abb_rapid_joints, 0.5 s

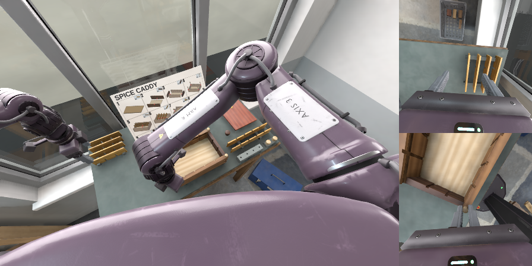R joints 93 -10 -117 104 -63 -4 62, 276 81 102, 0 0 -100, -63 -77 0, 13. L joints 102 70 -120 97 -71 1 46, 442 409 149, 0 0 -100, 94 34 0, 78. Torso joints 834. Base. Camera 124 -7 711, 52 -8 -85, -15 -99 0
T_ROB_R: MoveAbsJ [92.5,-9.7,-117.1,104.2,-62.8,-4.1,61.7], vmax, fine, tool0;
T_ROB_R: g_MoveTo 12.6;
T_ROB_L: MoveAbsJ [101.7,70.3,-120.0,97.2,-70.9,1.3,46.2], vmax, fine, tool0;
T_ROB_L: g_MoveTo 78.3;
Set_torso [834.4];
Set_base [0.0,0.0,0.0];

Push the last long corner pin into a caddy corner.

T_ROB_R: MoveAbsJ [92.5,-9.8,-117.2,104.1,-62.7,-4.2,61.6], vmax, fine, tool0;
T_ROB_R: g_MoveTo 25.6;
T_ROB_L: MoveAbsJ [101.7,70.3,-120.0,97.1,-70.9,1.3,46.2], vmax, fine, tool0;
